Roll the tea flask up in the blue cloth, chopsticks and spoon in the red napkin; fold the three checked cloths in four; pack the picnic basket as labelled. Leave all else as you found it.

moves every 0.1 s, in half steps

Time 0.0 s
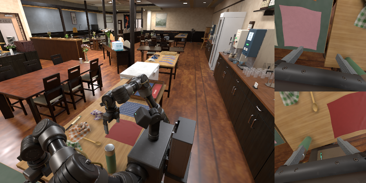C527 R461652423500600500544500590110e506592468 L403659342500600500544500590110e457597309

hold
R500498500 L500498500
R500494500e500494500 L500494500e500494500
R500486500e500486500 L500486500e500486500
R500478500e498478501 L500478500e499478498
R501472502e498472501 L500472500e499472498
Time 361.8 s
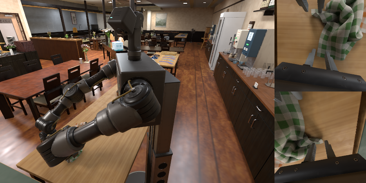C527 R356705411481598508460500408029e401600443 L390707406471595512551504586032e423609344

R499514498 L500508500
R500516500 L500510500
R501516502 L500510500
R501514502 L500508500
R501510502500500500496 L500508500500500500495
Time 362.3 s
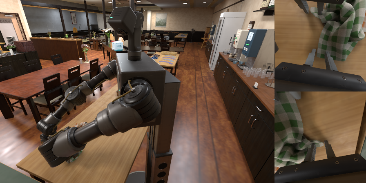C527 R356709411480598508461500408029e404604440 L390709406471595513551504586031e423610345

R501506502 L502508503
R501506504500500500492 L503508505499500498491
R501506504 L503508505
R502506506500500500496 L501506502498500501495
R502506506 L502506503
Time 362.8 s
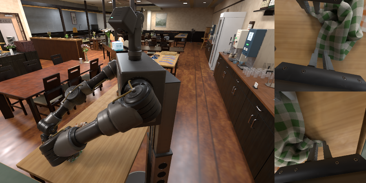C527 R356709412480598509461500408017e404604441 L390709407471595513551504586017e423610346

R502508506500500500496 L502508503500500500496
R502508506
R502508506499500498495 L502508503499500498496
R503508508 L502508506
R502508506499500498497 L501508504497498499497
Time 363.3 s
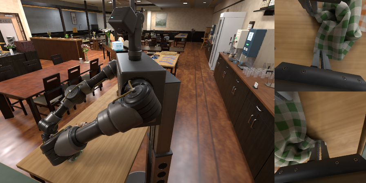C527 R357709413480598508461500408002e403603443 L391709408472595513552504586001e424611347

R501508509500500500500 L502508503500498500500
R502508506500500500505 L501506502500500500506
hold
hold
R501508504
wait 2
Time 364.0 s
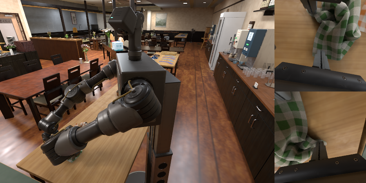C527 R357709414480598508461499408002e402603445 L391709409471595512551504586001e424611347

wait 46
R501508504502500499495
hold
hold
R499508503500500500500
hold
hold
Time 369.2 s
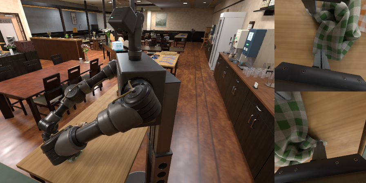C527 R357709414480598508461500408000e402603445 L391709409471595512551504586001e424611347

hold
R499504503 L501504502
R501500502 L501502502
R501494502 L500496500
R499488503500500500515 L502492499e494490499
R498484501498500497500 L502488499500500500495
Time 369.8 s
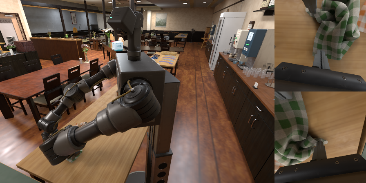C527 R357708414481598508461500408000e400602446 L391708409472595512551504586002e423610347

R499484496497500492531 L503486501
R496486491495500489500 L502486499
R494488487494500487500 L503488498
R495492489495500489500 L502490496
R497494492496500491500 L502492499
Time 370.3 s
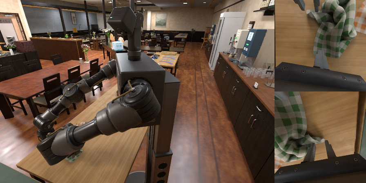C527 R356705412490599504461500408031e401600443 L392705408471595512551504586000e422608346

L502496499
hold
hold
hold
L500500500
R500498500e491502508 Le494502499
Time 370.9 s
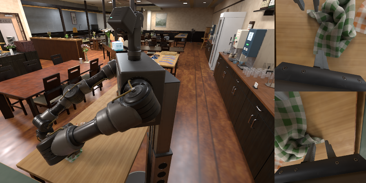C527 R356704412492600503461500408031e402601441 L392705408472595512551504586000e422608345

Re482502520 L500498500e492508496
Re476502526 Le491514494
Re476504526 L498498501e490516492
Re478506525 Le488516493
Re480508521 Le489516495
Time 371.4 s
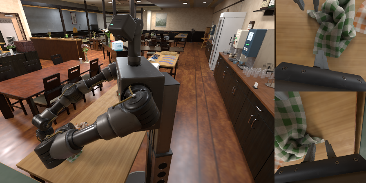C527 R356704412491600503461500408031e397602447 L392705408472595512551504586000e420611344

R502500499e484508516 L500500500e491514497
Re490508510 Le493512497
L500502500
hold
hold
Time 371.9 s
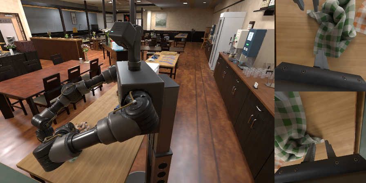C527 R356704411491600503461500408031e394603449 L392704408471595512551504586000e419613343

hold
hold
R489504502499500496500 L497500495496498491515
R482502502497500492500 L493498493493498483500
R485500503497500492500 L492498496e503514512
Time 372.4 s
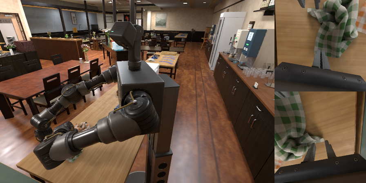C527 R354705412494600503461500408031e396604446 L391704408477597510551503586010e418612345

L498500497497500495500e519544497
Le529558490
R501498497 Le532556493
Le535558498
Le537556501
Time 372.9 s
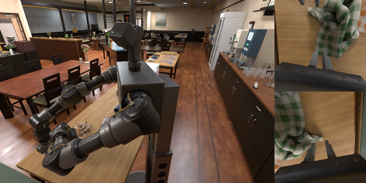C527 R353704412496600502461500408031e397605445 L391704407479597509551503586015e425625344

Le538552506
Le537550509
Le538548513
R496504505501500497503 L499500498498498497516
R487506506497500492500e524518457 L496500493494498487500
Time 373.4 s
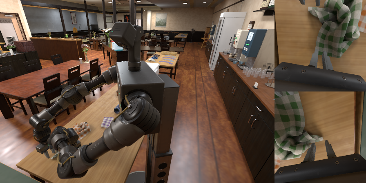C527 R353705412497600502461501408031e397605444 L391704407480598508551503586015e433636347

R484504501496500493500e533522449 L492498491492498481500e470462530
R488504496496500498496e524518464 L496500493492498481500e465456531
R495510496e515514483 L499502496492498481500e469454533
R502514499 L503502498492498481500e473458538
R504512499 L501500497493498486500e478464532
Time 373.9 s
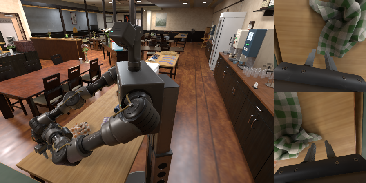C527 R351707412500600500461500408030e403609436 L390705405497600502549500587031e426626355

R511508498e496496508 Le487478516
R514502495e487488516 L500502500
R514500493e486486519
R516500492e487492516 L502504499e493494497
R516500492e488494515 Le492490496
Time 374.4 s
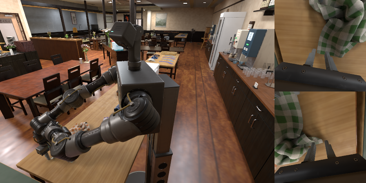C527 R354708411500600500461500408030e400608439 L390705405500600500549500587031e424623358

R511502495e492496510 L500504500
R506504498e500502500 L500508500
R502506499e505506494 L502514499e497496502
R500506500e506508491 L500516500e495494503
R502508499e506508491 L498514501e498498504
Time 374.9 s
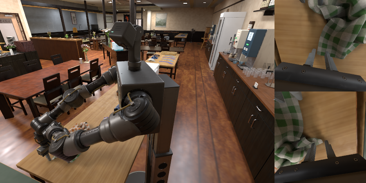C527 R355709410500600500461500408030e400608440 L390708405500600500549500587031e423621358

R500508500e508508490 L501516502e502504503
R501506502500500500496 L501512502500498500496
R502504503 L502506503
R501504504500500500494 L502506503500500500491
R502504506 L502506503
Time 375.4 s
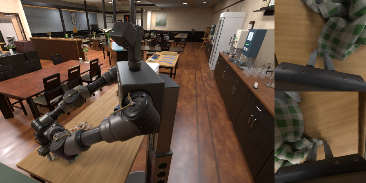C527 R356710410500600500461500408022e401609440 L390710406500600500549500587022e423622359

R502504506500500500495 L502506503500500500495
R502504506 L503506505
R501504504500500500495 L503506505500500500496
R502504506 L503506505
R502504506500500500497 L503506505500500500496
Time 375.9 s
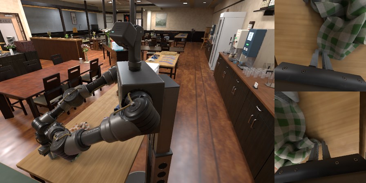C527 R356710411500600500461500408012e399608443 L391710407500600500549500587013e423622359

R500504507
R502504506500500500497 L502506503500500500497
R502504506 L502506506
R502504506500500500504 L502506506499500498505
hold
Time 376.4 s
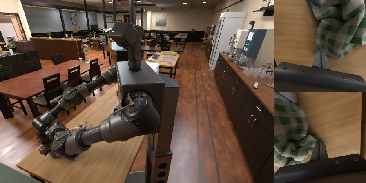C527 R357710412499600500461500408005e398608445 L391710408500600500549500587004e423622360

L501506502500500500500
hold
R500504500500500500497 L500506500500500500497
hold
hold
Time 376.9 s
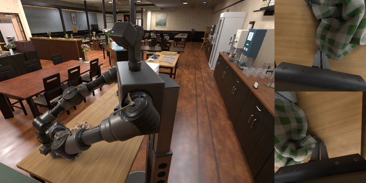C527 R357710413499600500460500408003e397607446 L391710408500600500549500587002e423622361

L502506499500500500504
hold
hold
hold
L500506500500500500495
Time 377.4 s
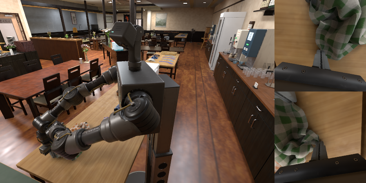C527 R357710413499600500460500408002e397607446 L391710408499600500549500587002e423622360

hold
hold
hold
hold
R500500500 L499502498
R500498500 L501500497
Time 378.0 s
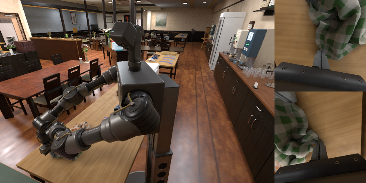C527 R357710413499600500461500408002e397607446 L391710408499600500549500587002e423622360

R500492500 L501494497
R499484498 L502486499
R502478499 L507476496501500502500e491490480
R506474501 L512472489503502505500e489486462
R504468499500502500500 L519468482503502508500e487486446
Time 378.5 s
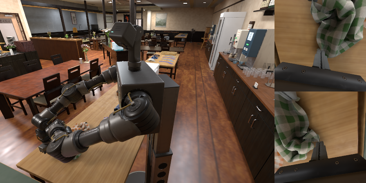C527 R357705413499600500460500408002e395604449 L393705406497600501549501587002e422620356

R505462497 L527464479504504509500e488484436
R509462499501504497500 L532462476505504511500e489480435
R507462500 L531460474505504511500e490474439
R507470500 L525468480504502507500e491476455
R506478498500502500500 L520478487503502505500e494480470
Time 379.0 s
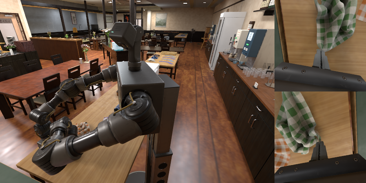C527 R359696412500600500458500409002e391597454 L400696401488599505551502586002e420615340

R503488501 L510488493e495488486
hold
hold
hold
hold
hold
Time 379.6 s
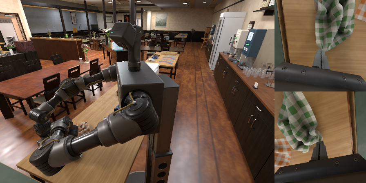C527 R359695412500600500457500410002e391596455 L401695400487599506552502586002e419614339

hold
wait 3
R500496500 L500496500
R500484500e501486502 L500486500e500486500
R500468500e501468502 L500468500e500468500
R500454500e499456503 L500454500e500456500
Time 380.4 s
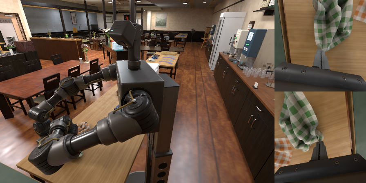C527 R359692412500600500457500410002e391593455 L401692400487599506552502586002e419611338

R503448501e498452504 L503448501e497454499
R501454502e499456503 L502454499e499458498
R500464500e502462499 L500464500e502462499
R500478500e504474495 L498478501e503470501
hold
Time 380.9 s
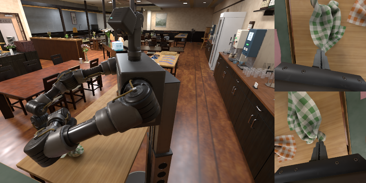C527 R359681412500600500457500410002e391583455 L401681400487599506552502586002e419600339

hold
L502500499
hold
hold
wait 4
R500498500 L502498499
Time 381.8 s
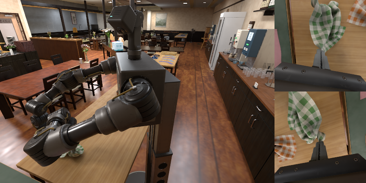C527 R359681412500600500457500410002e391583455 L401681400487599506552502586002e419600338

R502488499499502498500 L503488491e493482493
R503476498 L505476479499500498500e486462483
R503460498498506497500 L509462467499498496500e480440475
R504450499497508495500 L512452458498498494500e479426469
R506444501497508492500 L513448452497498492500e479418466
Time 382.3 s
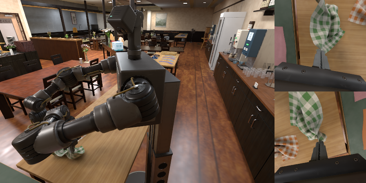C527 R359674412502600498454499411002e389578458 L403674394489599505551501586002e416589333

R506444501497508492500 L515446451497500492500e485414467
R506444491498508494500 L516444448497500492500e488408465
R508442483499508498500e493452497 L516442445497502492500e495414460
R514444471501508502500e497448485 L518442442498506494500e501416458
R514440464502508503500e500440476 L519438439497508495500e507418454
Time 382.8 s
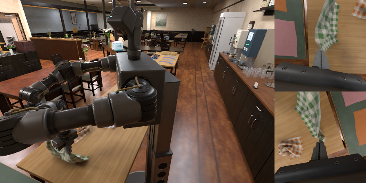C527 R361659409504600497448500415002e387567459 L407660381494600503552500585002e414567323

R516442460504508502500e506452469 L519440439497508495500e511434452
R516440460502508503500e506450469 L517440440497508495500e520446448
R516440463502508503500e509446470 L516440441497508495500e522440447
R512442465502508503500e512442468 L514442442497508495500e525426454
R511454470502508503500e511452470 L515454451497508495500e524436464
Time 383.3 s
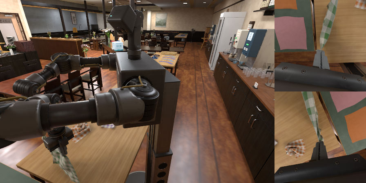C527 R365644399501600499442500419002e389554452 L411645365498600500558501581002e419550311

R510466479e510466476 L512464465
R507480488501502502500e505482487 L506480481499502498500
L501494494
hold
hold
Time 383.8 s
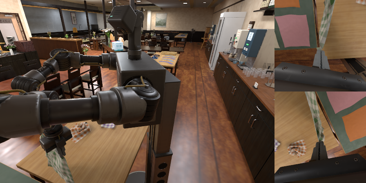C527 R367640396500600500440500420002e390549449 L413640360500600500560500580002e421544307

hold
hold
hold
hold
R498500501
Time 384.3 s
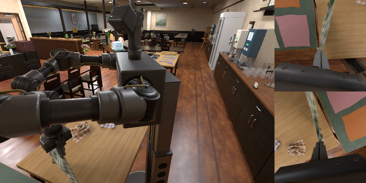C527 R367640396500600500440500420002e390549449 L413640360500600500560501580002e421544307

hold
hold
hold
hold
hold
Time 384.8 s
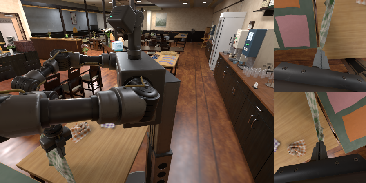C527 R366640396500600500440500420002e390549449 L413640361500600500560500580002e421544307

hold
hold
hold
hold
hold
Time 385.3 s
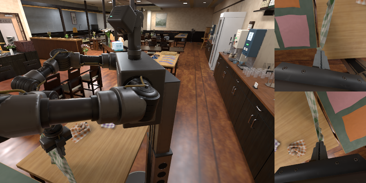C527 R366640396500600500440500420002e390549449 L413640361500600500560500580002e421544307

hold
hold
hold
R503506505 L505506504
R506512508 L509512506
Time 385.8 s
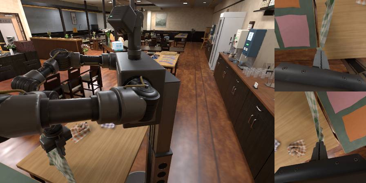C527 R366640396500600500440500420002e390549449 L413640361500600500560500580002e421545307

R508518516 L515518512
R511520519 L518522516
R514522524 L519524521
R517522525 L519520521
R521520527 L521518524
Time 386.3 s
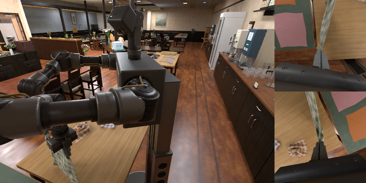C527 R369645401500600500440500420002e388552455 L417645364499600500560501580002e419549311

R522516529 L524516528
R525516529 L525516529
R523516530 L525516529
R524518532 L524518532
R525520534 L526520535
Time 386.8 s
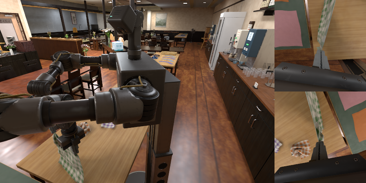C527 R375650409500600500440500420002e386555463 L423650372499600500560501580002e415554319

R528524537 L529522539
R528524537 L530522537
R530524537 L530524537
R530524537 L530526537
R530526537 L530530537
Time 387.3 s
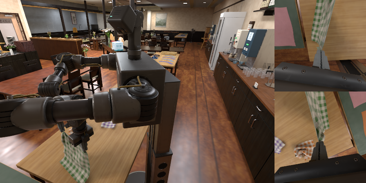C527 R382655418500600500440500420002e385559473 L430655381499600500560501580002e411561332

R531532542 L533534541e493534558
R535536544 L534538542e496536561
R538540545 L536540546
R535544544 L536542546
R532548544e504530531 L535540544
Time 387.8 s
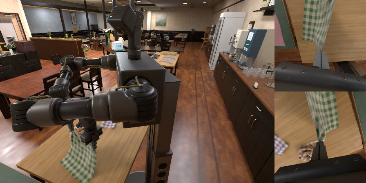C527 R390664428500600500440500420002e386566482 L438665392500600500560501580002e410571348

R529550539 L531542539
R524548532 L524544532
R521550527 L520550523
R515548519 L515550514
R506540505 L507540503
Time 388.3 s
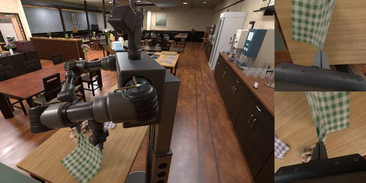C527 R397677437500600500440500420002e387575488 L445677401500600500560501580002e413584357

R496530493 L496530491
R483516478 L483516478
R476508468 L477508470
R476500468 L477504470
R483500478 L484502477
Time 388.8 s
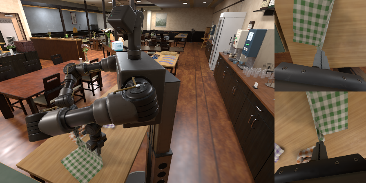C527 R394683433500600500440500420002e387579483 L442682397500600500560500580002e413586350

R490500490 L492500488
L498500497
hold
hold
hold
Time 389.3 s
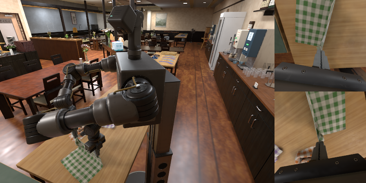C527 R392683431500600500440500420002e387579481 L440683395499600500560501580002e413586348

hold
R494502492 L497502492
R490504482 L493506483e499496484
R485508471 L486510473
R483510461500498500500 L482510466
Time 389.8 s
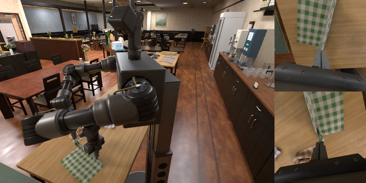C527 R390684428500600500440500420002e387580478 L439684392499600500560501580002e413586345

R481512457 L480512463500498500500
R481512457e503504454 L481514465e510514450
R480516463 L482518466500498500500e516526445
R480518467 L481518469e515524451
R482522474500498500500 L481522472e511516463
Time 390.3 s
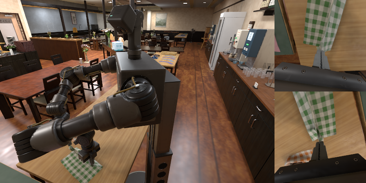C527 R386687419500600500441500420002e388582467 L434687384500600500559500581002e416589332

R482524474 L483526475
R480526475 L481528476
R483528475 L481528476
R484528477 L483526478
R485526481 L486526483
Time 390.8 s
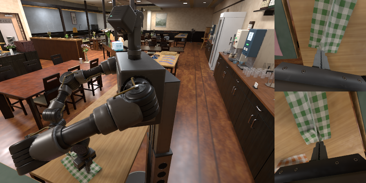C527 R381694412501600500441500419002e391587459 L429694377500600500559500581002e419593326

R487526485 L487526485
R489526488 L488526486
R492526488 L491526487
R492526488 L494526487
R492524488 L494524487
